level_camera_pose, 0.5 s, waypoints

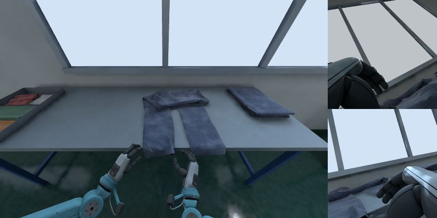R 75 511 254, -42 33 84, 72 -44 54, 35, tips 15 22 124, 21 72 126, 4 72 126. L -114 488 255, 53 47 71, -16 87 -46, 35, tips 15 -22 124, 21 -71 125, 4 -72 125. Base. Head 0 40. Camera 537, 0 64 77, 100 0 0
R519628313458533584572456554035t500500500i500500500m500500500 L471622314553547571484587454035t500500500i500500500m500500500 B500500500 E500500

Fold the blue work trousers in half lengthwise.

R519625313462537585532419550036t500499500m500501500 L470621313556552564478585451036i500499500m500499500
